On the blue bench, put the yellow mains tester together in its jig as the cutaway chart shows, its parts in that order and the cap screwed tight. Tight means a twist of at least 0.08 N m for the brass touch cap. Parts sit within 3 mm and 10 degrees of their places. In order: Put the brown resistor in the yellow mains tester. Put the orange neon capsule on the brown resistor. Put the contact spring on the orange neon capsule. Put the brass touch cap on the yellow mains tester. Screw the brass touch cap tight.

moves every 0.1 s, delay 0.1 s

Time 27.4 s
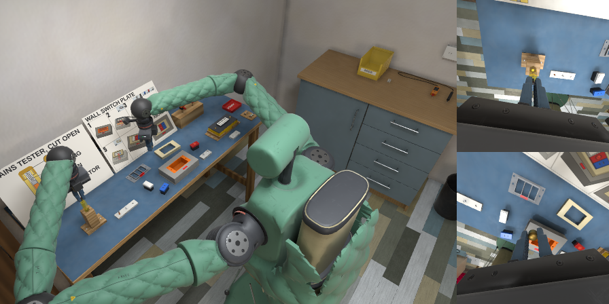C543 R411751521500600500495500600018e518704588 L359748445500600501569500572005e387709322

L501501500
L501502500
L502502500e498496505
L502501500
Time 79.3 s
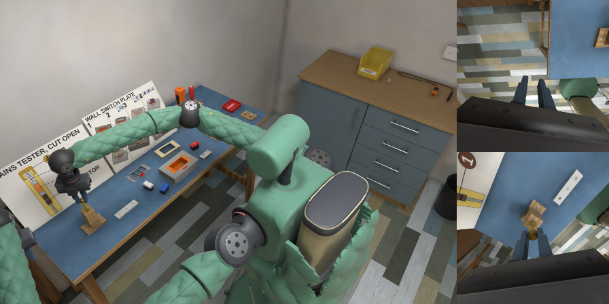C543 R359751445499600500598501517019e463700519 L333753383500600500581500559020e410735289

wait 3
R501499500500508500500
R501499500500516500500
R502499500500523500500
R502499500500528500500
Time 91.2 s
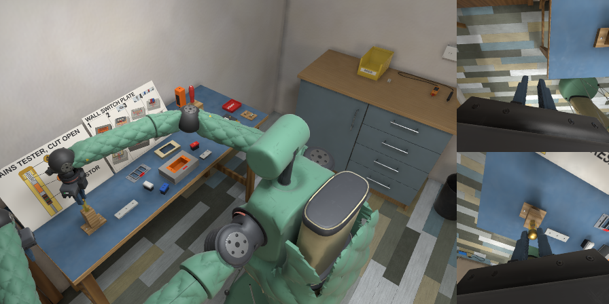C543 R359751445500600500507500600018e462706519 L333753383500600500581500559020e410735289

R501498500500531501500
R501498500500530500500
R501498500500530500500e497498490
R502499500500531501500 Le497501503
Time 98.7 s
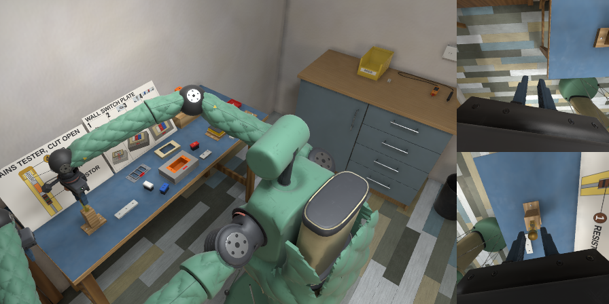C543 R359751445500600500416500554031e469675508 L333753383500600500581500559020e410735289

R502498501500455500500
R501498501501450500500
R501498500500448500500
R502498499500448500500
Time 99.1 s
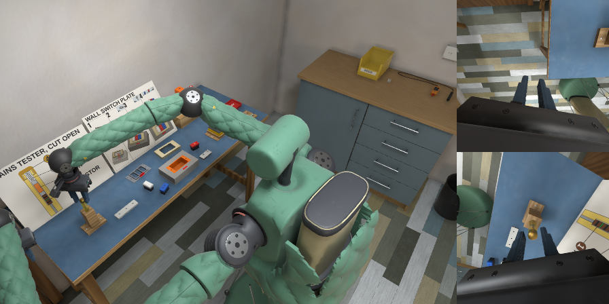C543 R359751445500600500400500494031e467680511 L333753383500600500581500559020e410735289

R502499501500449500500
R502498500500449500500
R502499500500448501500
R502499500500448501500
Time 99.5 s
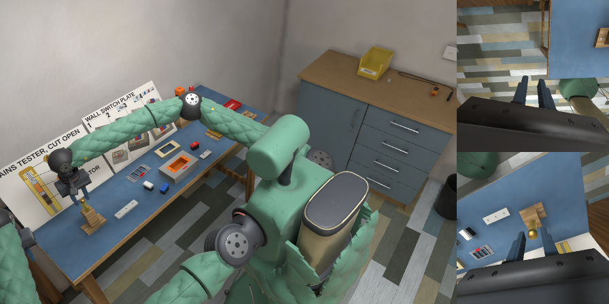C543 R359751445501600500433501425031e466687514 L333753383500600500581500559020e410735289

R502499500500448500500
R502499500500447500500
R501499500500448500500e493515493
R501498500500448500500
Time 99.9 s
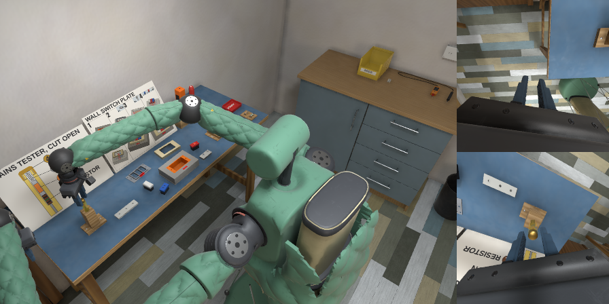C543 R359751445500600500507500400031e465692517 L333753383500600500581500559020e410735289

R502497500501448500500
R502498500500449500500
R501499500500449500500
R501499500500447500500
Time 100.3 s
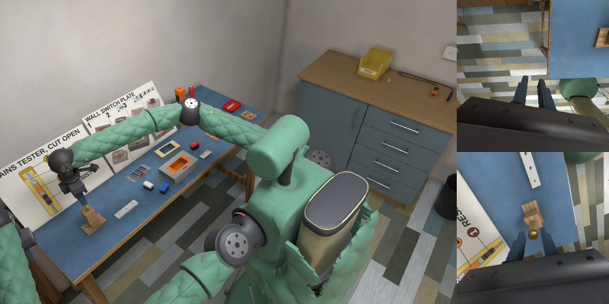C543 R359751445500600501575501434031e464696517 L333753383500600500581500559020e410735289

R502499500500449500500
R502498500500449500500
R502498500500447500500
R502498499500447500500
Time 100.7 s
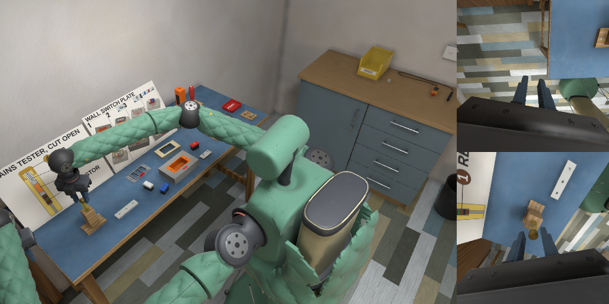C543 R359751445499600500600501508031e463700518 L333754383500600500581500559020e410735289

R502499500500449500500
R502499500500449500500
R501498500500448500500
R501498500500447500500
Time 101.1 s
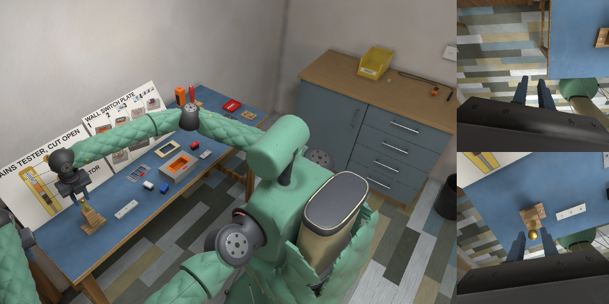C543 R359751445500600500565500576031e462704519 L333753383500600500581500559020e410735289

R502499500500448500500
R502499500500448500500
R502498500500451500500
R502498500500471500500
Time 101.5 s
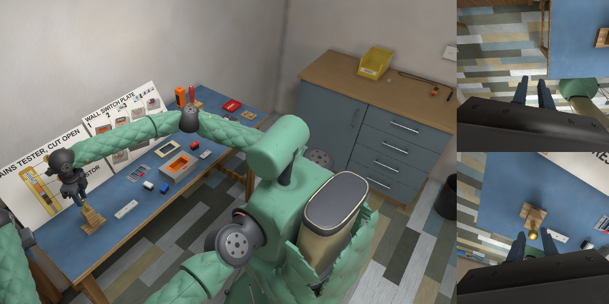C543 R359751445500600499490501599031e462707519 L333754383500600500581500559020e410735289

R502498500500490500500
hold
hold
hold
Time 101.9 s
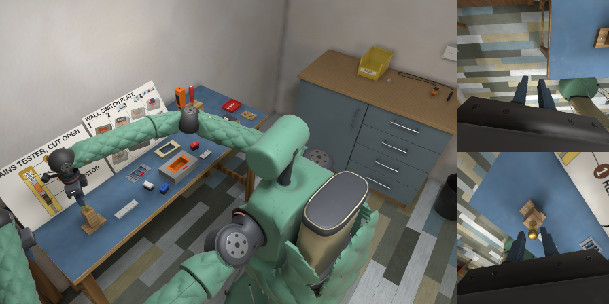C543 R359751445500600499464501593031e462708519 L333753383500600500581500559020e410735289

R501499500500500501494
hold
hold
R502498500500500500494
hold
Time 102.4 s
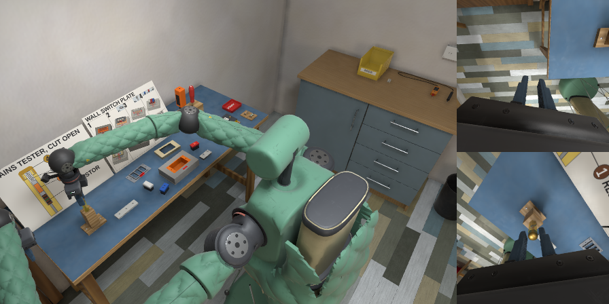C543 R359751445500600499464501593019e462708519 L333753383500600500581500559020e410735289

R502498500500500500494
hold
hold
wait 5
R502499500500508500500
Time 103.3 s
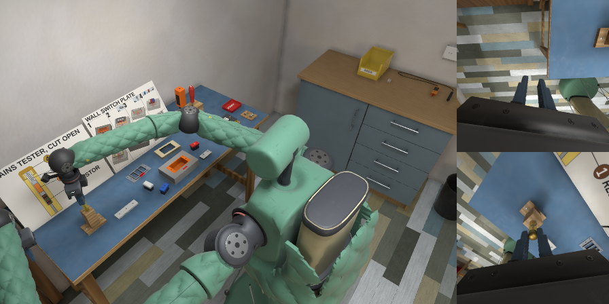C543 R359751445500600499464501593018e462708519 L333753383500600500581500559020e410735289

R502499501500517500500
R502499501500523500500
R502499500500528500500
R502499500500530500500
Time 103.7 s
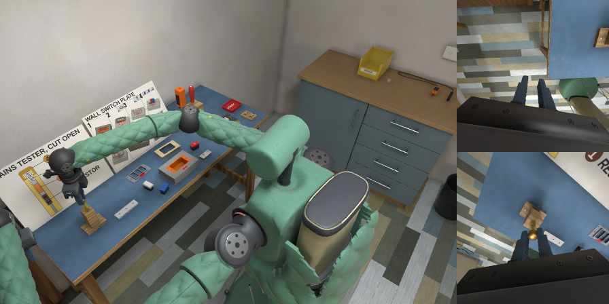C543 R359751445500600499491501600018e462707520 L333753383500600500581500559020e410735289

R502499500500530500500
R502499500500530500500
R501499500500530500500
R501499500500531500500
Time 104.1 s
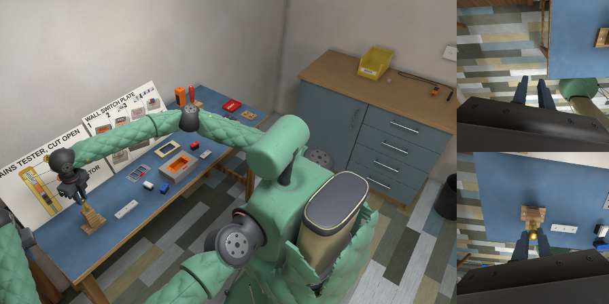C543 R359751445499600499536501593018e462706519 L333754383500600500581500559020e410735289

R502499500500530500500
R502499500500530500500
R502499500500530500500
R502499500500530500500e497498490
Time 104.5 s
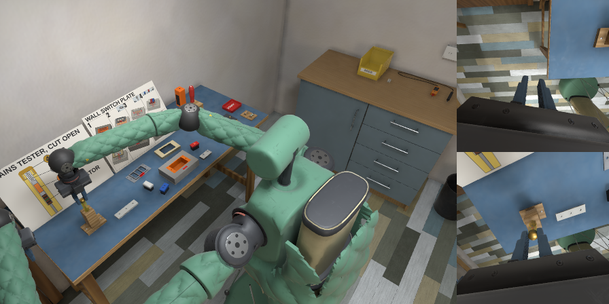C543 R359751445500600500574500567018e462704519 L333753383500600500581500559020e410735289

R502498500500530500500
R501498500500530500500
R501498499500527500500
R502498499500518501500
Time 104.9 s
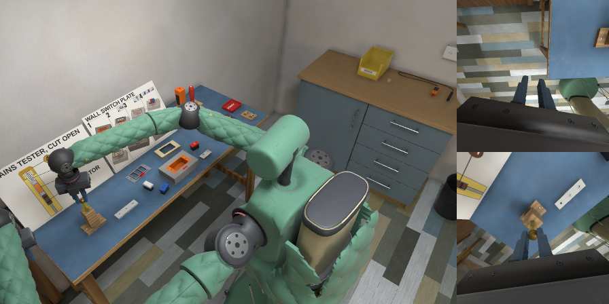C543 R359751445500600500596500527018e463701518 L333754383500600500581500559020e410735289

hold
hold
hold
hold
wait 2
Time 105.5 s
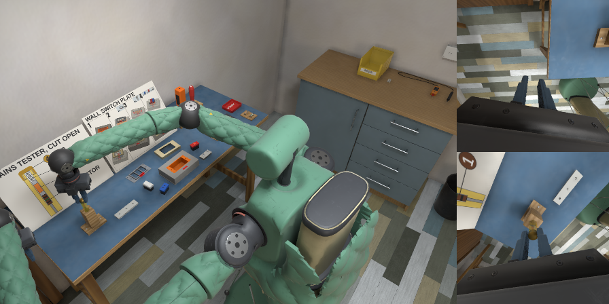C543 R359751445499600500598501517018e463700518 L333753383500600500581500559020e410735289

R501498500500508500500
R501499500500516500500
R502499500500523500500
R502498500500528501500
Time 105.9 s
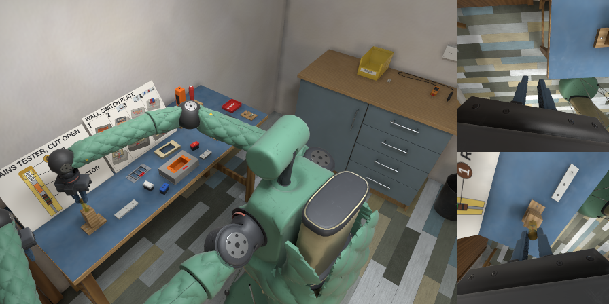C543 R359751445500600500600500501018e463700518 L333753383500600500581500559020e410735289

R501498500500530501500
R501498500500530500500
R501498500500531500500
R502498500500530501500
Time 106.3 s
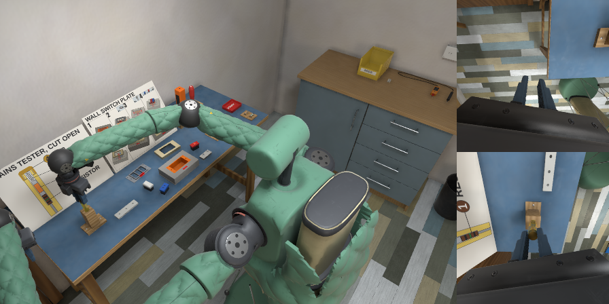C543 R359751445500600501590500457018e463698517 L333753383500600500581500559020e410735289

R502498500500530501500
R502498500500530501500
R502498501500531500500
R501498501499531500500
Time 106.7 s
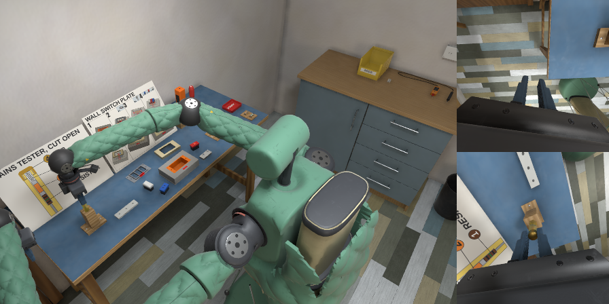C543 R359751445499600501561501421018e464696517 L333753383500600500581500559020e410735289

R501498500500530501500
R501499500500530501500
R501499500500530500500
R501499500500528500500
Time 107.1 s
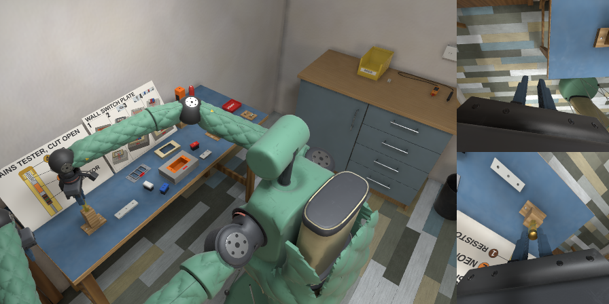C543 R359751445500600500520501402018e464693517 L334753383500600500581500559020e410735289

R501499500500518500500
hold
hold
hold
